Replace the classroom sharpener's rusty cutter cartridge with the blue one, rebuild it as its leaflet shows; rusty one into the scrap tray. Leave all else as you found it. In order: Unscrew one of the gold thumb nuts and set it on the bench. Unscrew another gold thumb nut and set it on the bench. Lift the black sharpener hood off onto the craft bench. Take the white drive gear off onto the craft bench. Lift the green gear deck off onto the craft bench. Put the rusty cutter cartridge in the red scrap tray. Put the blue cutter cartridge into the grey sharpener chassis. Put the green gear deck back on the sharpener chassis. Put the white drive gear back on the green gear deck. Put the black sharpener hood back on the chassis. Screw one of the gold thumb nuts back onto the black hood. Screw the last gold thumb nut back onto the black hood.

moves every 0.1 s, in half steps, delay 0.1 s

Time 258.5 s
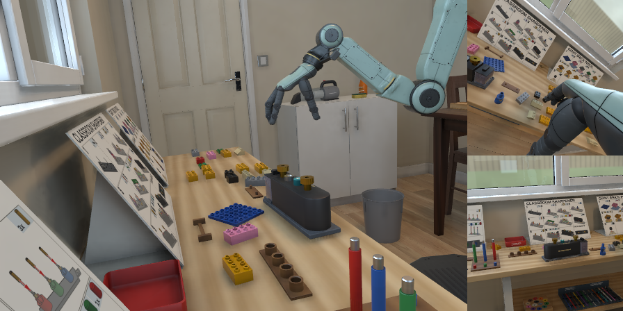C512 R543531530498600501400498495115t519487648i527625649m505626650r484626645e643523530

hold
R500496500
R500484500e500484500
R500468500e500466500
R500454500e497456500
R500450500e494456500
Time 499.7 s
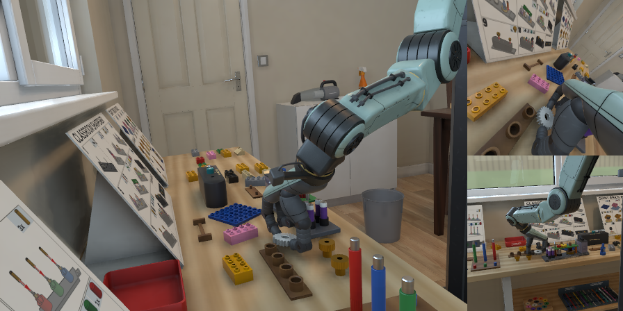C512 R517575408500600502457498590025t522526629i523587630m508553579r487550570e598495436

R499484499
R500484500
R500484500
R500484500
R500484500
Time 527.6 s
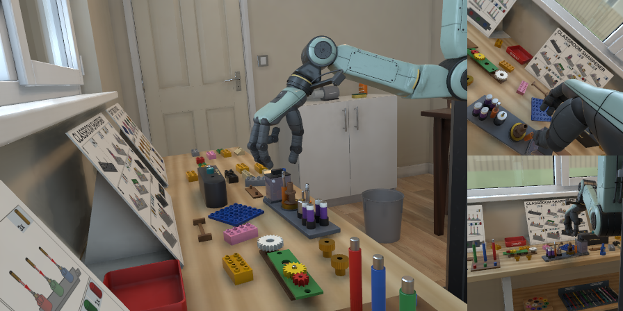C512 R522545455497600500405497468044t519524648i531588650m508588650r487548580e633508468

Re486532500
Re486536500
Re483536500
R500500500e483534500
Re484530501
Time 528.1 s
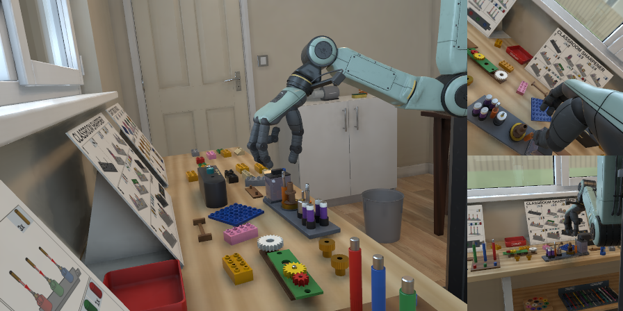C512 R522544455497600500405497468044t519524648i531588650m508588650r487548580e630517468

R500502500e486524500
Re490516501
hold
hold
R506506494
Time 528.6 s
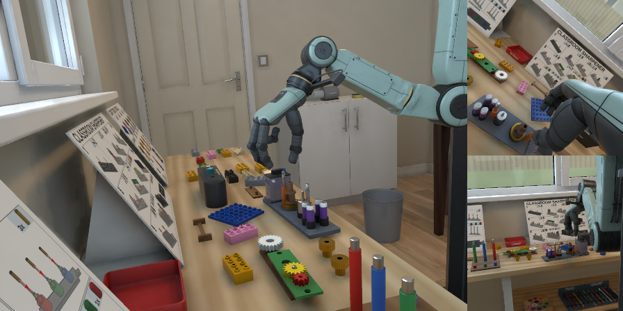C512 R522545455497600500405497468044t519524648i531588650m508588650r487548580e628523468

R513510490t500504500i500497500m500496500
R519516488i500496500m500495500
R522520485t500504500i500496500m500495500
R517522489t500503500i500496500m500496500
R510520493t500503500i500497500
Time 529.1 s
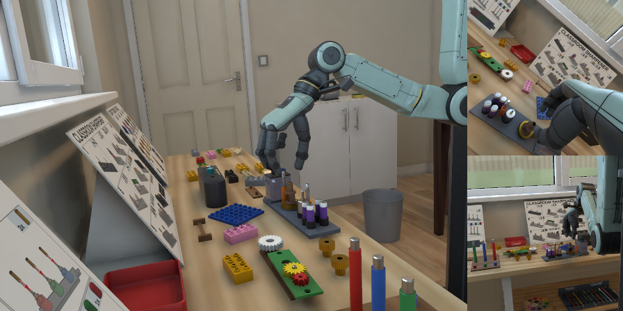C512 R526549452497600500405497468035t520529648i531583650m508582650r487548580e633523468

R506522497i500499500r500500499
R501522499t500499500r499500500
R499520501t500499500r500500501
R500520500t500504500i500498500m500498500r500500499
R500522500t500501500i500500501m501500500r501500500
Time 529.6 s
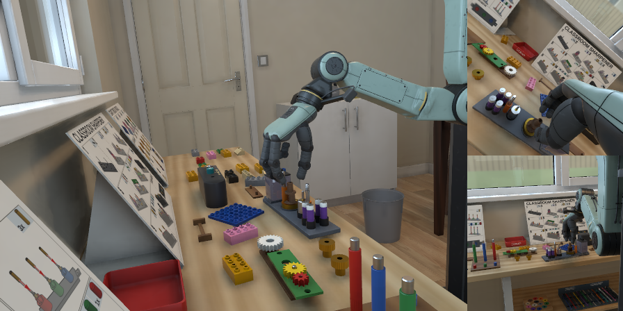C512 R527554451497600500405497468032t520530648i531582650m508581650r486548580e636523468

R500522500t500501500i500500501m500499500
R500516500m500501500r500500501
R500510500i500499499
R500506500
hold
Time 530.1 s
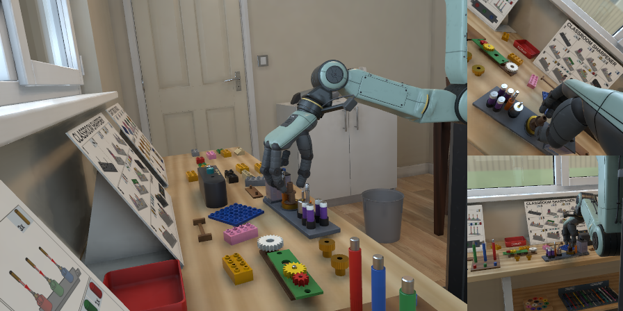C512 R527559451497600500405497468030t520532648i531580650m508580650r487548580e638523468

hold
R500502500t500501500m500499500
R500506500t500504500i500496500m500495500
hold
Rt500504500i500496500m500495500
Rt500503500i500496500m500495500
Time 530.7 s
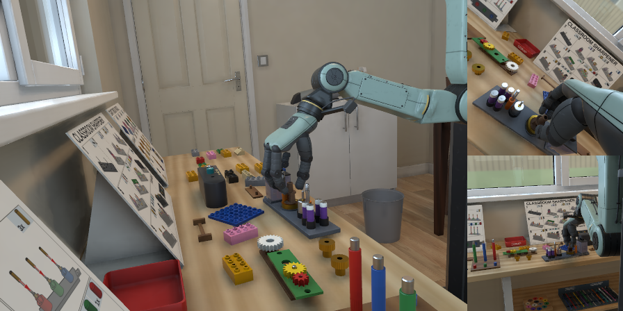C512 R527560451497600500405497468022t520535648i531577650m508576650r487548580e638523468

Rt499503500i500496500m500495500
Rt499503500i500496500m500495500
Rt500504500i500496500m500495500
Rt500504500i500496500m500495500
Rt500504500i500496500m500499500
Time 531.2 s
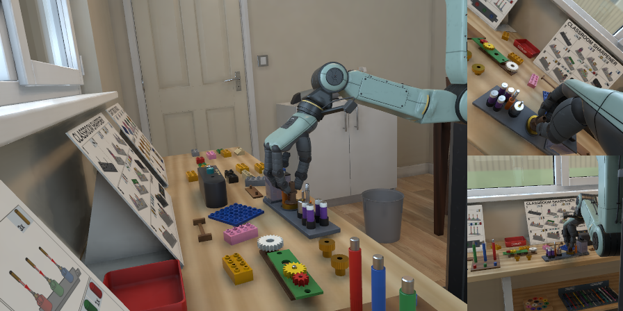C512 R527560451497600500405497468011t519540649i531571650m508569650r487548580e638523468

Rt500499500i500496500m500500499
Rt500501500i500499500m500498499
Rt501506498i499499499m500495498r500500499
Rt501511497i499498499m500494498r500500496
Rt501511497i499496498m499493497
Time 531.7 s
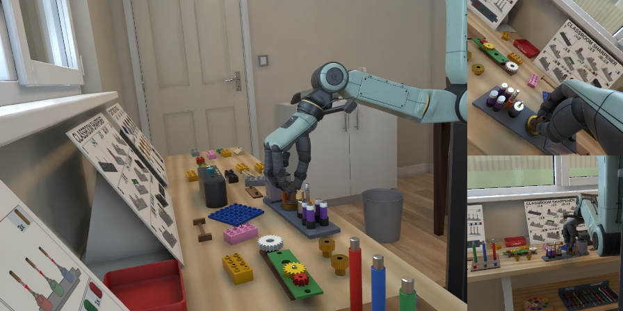C512 R527559451497600500405497468008t520541649i530569650m508569650r487548579e638523468

Rt500509497r500500496
Rt501509497i499495498r500500497
Rt501509497i499494498m500493497r500500497
R501498499r500500497
R501494499t501510497r500501497
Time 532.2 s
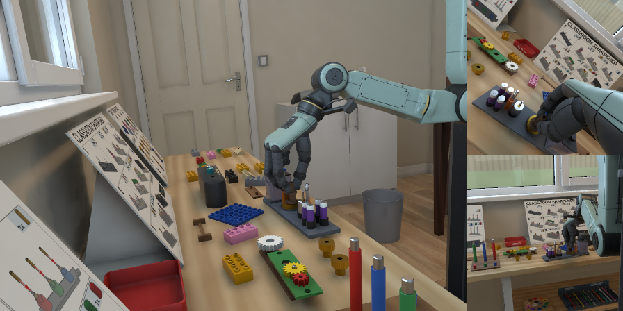C512 R527560451497600500405497468006t520543648i531569649m508568650r487548573e638523468

R500492500t500511497m500493497r500501497
R500492500r500501497
R500494500t500507498i499495499m500495498r500501497
R501494499r500501498
Rr500502499
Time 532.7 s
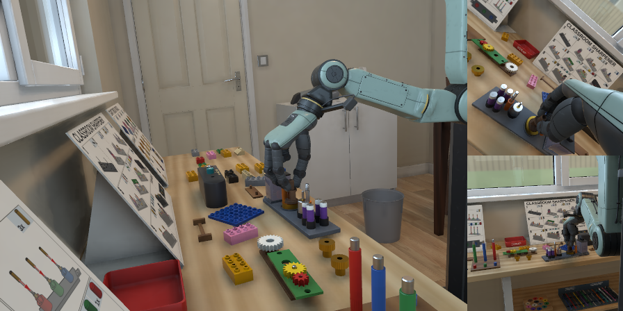C512 R527558451497600500405497468006t520543648i531569650m508568650r487550568e638523468

R500498500
hold
hold
R501496499
R501494499
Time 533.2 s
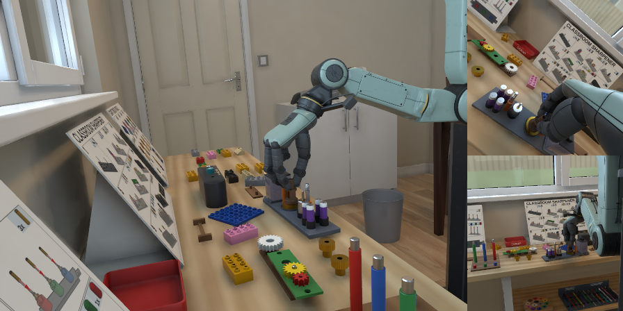C512 R527558451497600500405497468007t520543648i531569650m508568650r487552568e637523468

R501492501t500508498i499495498m500494497
R501488501
R500486500
R499484499
R500478500t502504499m500500501
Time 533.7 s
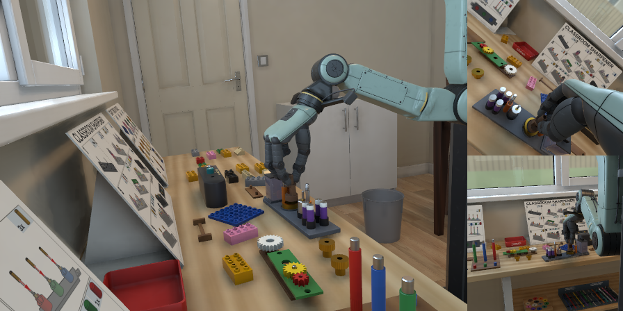C512 R527555451497600500405497468003t518544648i531569650m508563648r487552568e637523468

R500470500t502502500i499496499m500501501
R500466500i499495499r500499501
R500470500t502504499m499500500r500499502
R500476500m500499500
R500482500
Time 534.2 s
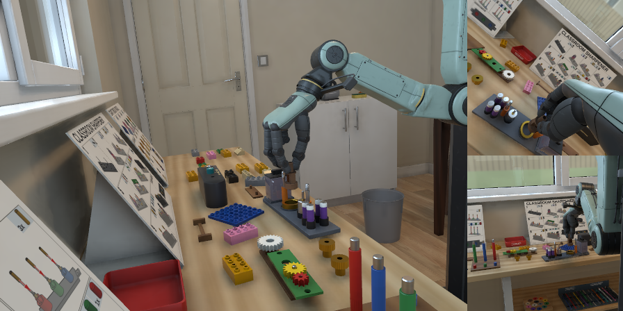C512 R527547451497600500405497468004t518543648i531569650m508563648r487551569e634523468

R500490500
hold
hold
R490500487
R481498471
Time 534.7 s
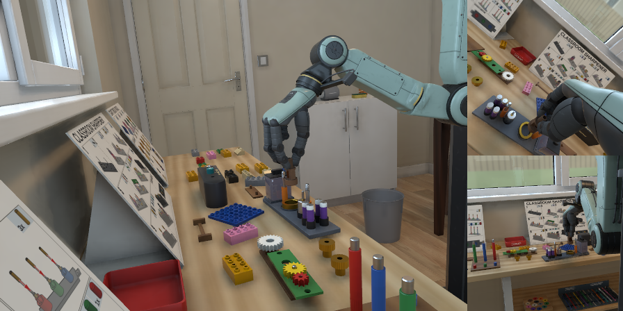C512 R527545451497600500405497468003t518543648i531569650m508562648r487551570e633523467

R468498456500498500500t503505499i499495498
R459500443500496500500
R454498438500496500500i499494498
R456496440t503507498m500499500
R456496440499496501500t503508498i498493498r500500499
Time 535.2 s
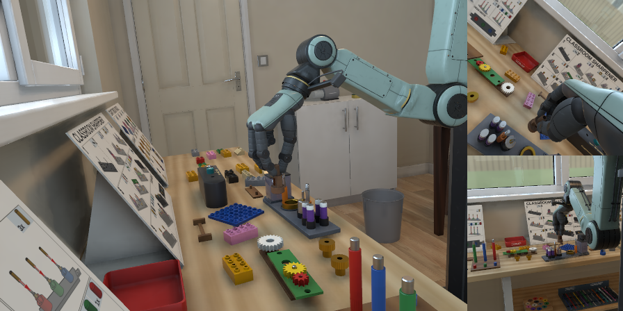C512 R517545437498600501406498466003t519543649i531568650m508562648r487551570e622523466

R456496440499496501500t503510497m500498499
R457496438t503510497i498492497r500501498
R457498438499496501500t503511497i498490497m500498499
R456500440i498490496
R456498440500496500500t503511497
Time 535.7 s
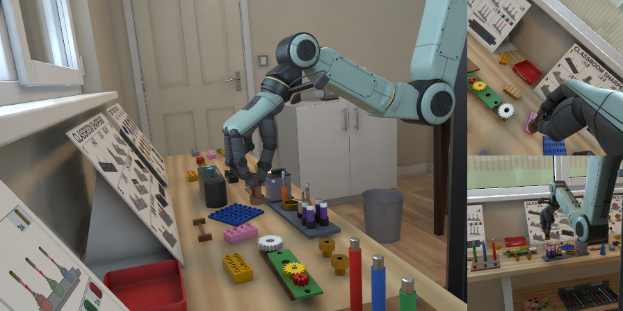C512 R504544420498600500407498463001t519544648i531569651m508560648r487552568e608520460

R457498438
R457500441499498501500
R456504440499496501500
R456504440499496501500
R454504438
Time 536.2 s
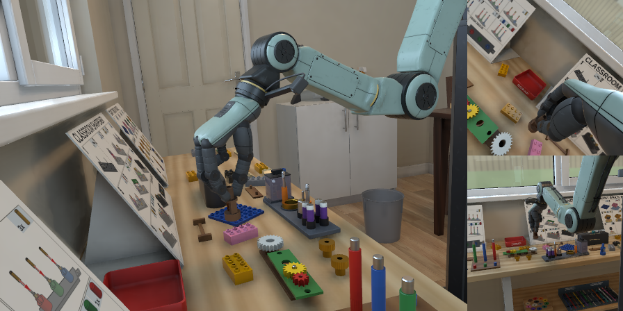C512 R492545404498600500408499460001t519544648i531569650m508560648r487552567e594514452

R456504440499496501500
R456504440
R456504440499498501500
R456502440500496503500
R456502443
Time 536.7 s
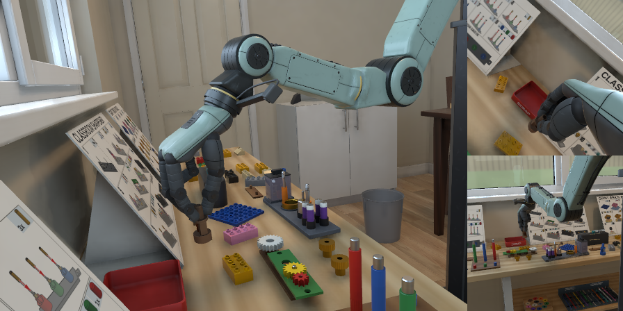C512 R479546387499600500410499457001t519544648i531569650m508560648r487552567e581505442

R457504441497498503500
R459506443497498503500
R460514455499498501500
R464522471
R469526482
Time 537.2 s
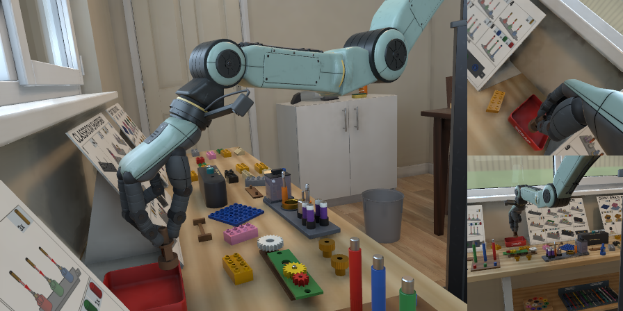C512 R468549372499600500411499455001t519544648i531569650m508560648r487552567e569492432

R475526488
R486524494
R496524499
R500524503t504509498m500501501
R500522503t504507498i499491497m500502501
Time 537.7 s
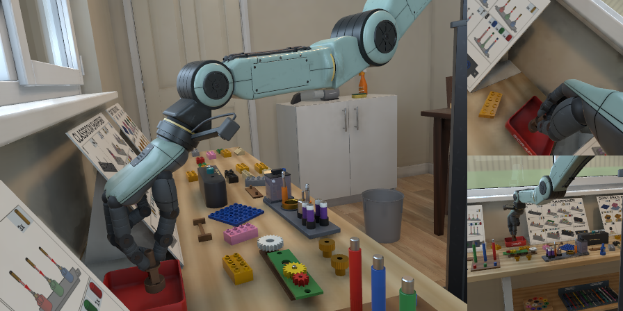C512 R463556370498600500411498455001t519544648i531569650m508560648r487552567e563484428

R500518503
R499514501i498491497m500501500
Rt503506499i498493498
Rt502504499i498494498r500500501
Rr500499502
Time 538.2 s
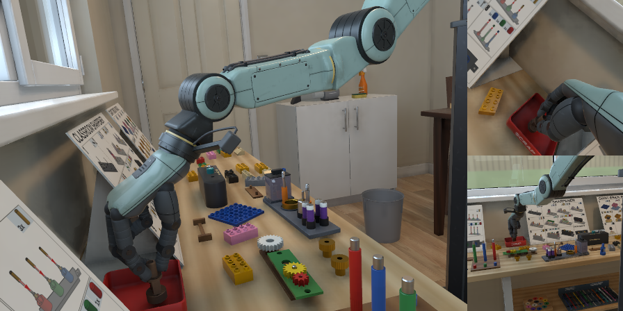C512 R463560370498600500411498455003t520543649i531569650m508562648r487552567e562483428

hold
hold
R501502499
R501504499
R500506500
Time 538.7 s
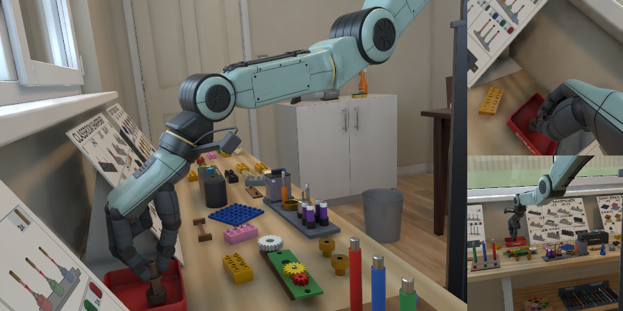C512 R463560370498600500411498455003t519543649i531568650m508562648r487551569e562483428

R499504501
R500504500
R500504500
hold
R500500500
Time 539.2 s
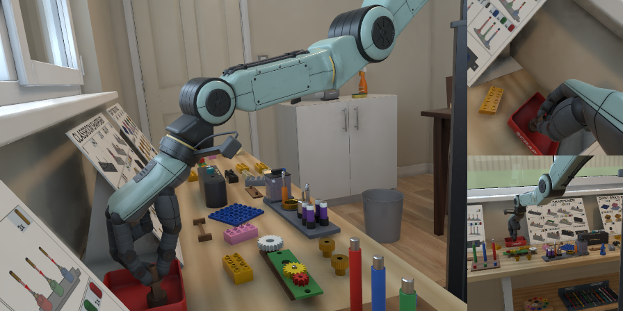C512 R463561370498600500411498455003t519543649i531568650m508562648r487551569e562482428

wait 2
Rt501503499i500497499
R500500500t500501500i500499500
Rt500499500i500501500m500501500
hold
Rt500499500i500501500m500502500
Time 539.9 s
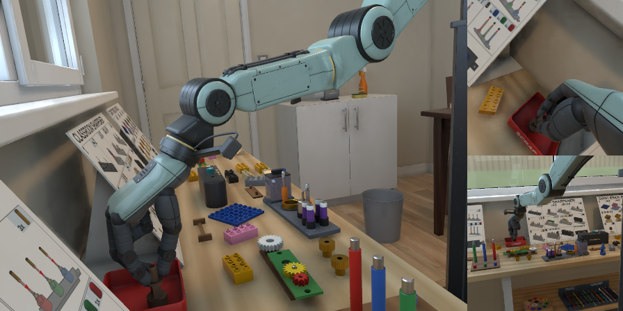C512 R463561370498600500411498455005t519541649i531570650m508562648r487551569e562482428

Rt500499500i500501500m500502500
Rt500495500i499505500m500506501
Rt500493500i500508500m500512501r500498505
Rt501491500i500510500m500515501r500498507
Rm500512501r500499507
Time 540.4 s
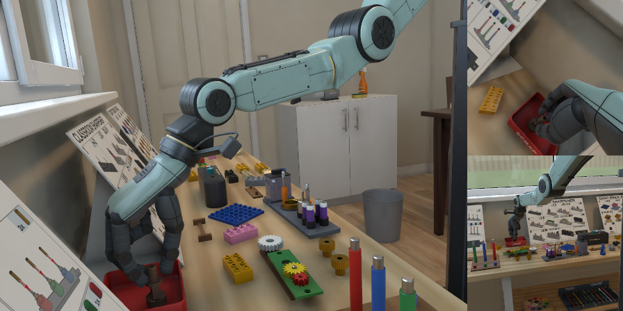C512 R463561370498600500411498455020t519535649i531577650m508572649r487549572e562482428

Rr500500505
Rt500499500
Rm500501500
Rr500499501
hold
Rr500500501
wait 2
R500494500
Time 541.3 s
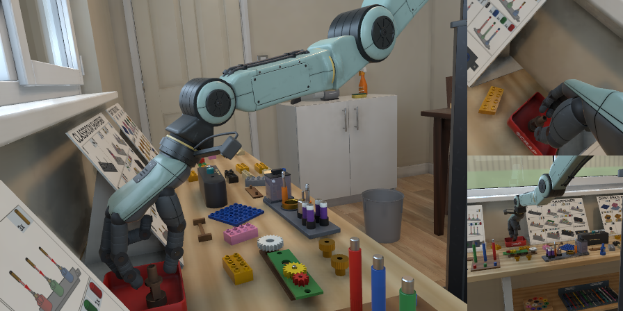C512 R463561370498600500411498455032t520530649i531582650m508582650r487548580e562482428

R500488500
R500482500
R500478500
R500474500
R501474501
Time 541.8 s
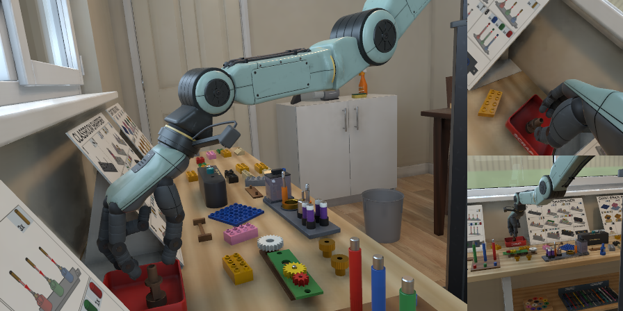C512 R463557370498600499411498455032t520531649i531582650m508582650r487549580e563483429

R506470503
R508464503
R508466503
R508476503
R504488501
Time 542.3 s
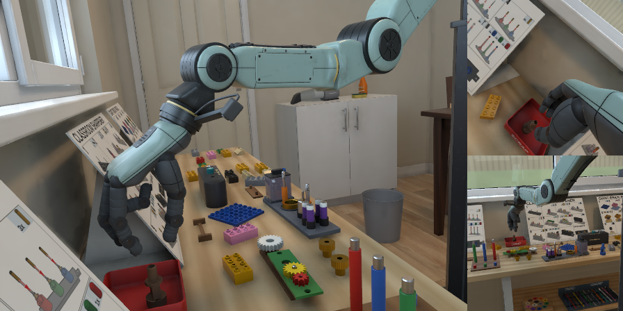C512 R465548371497600499411497455032t520531649i531582650m508582650r487549580e565487430

hold
hold
R514498514
R528496529
R542496543500502500500
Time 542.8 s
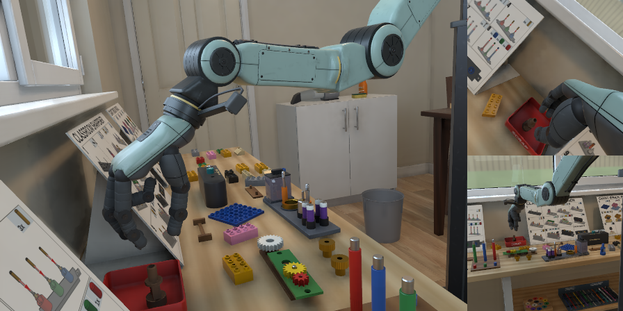C512 R467547373498600500410498455032t520531649i531582650m508582650r487549580e567489431

R550492552500504500500
R557494559500504500500
R560494562501504499500
R560494565501504499500
R561490563501504499500
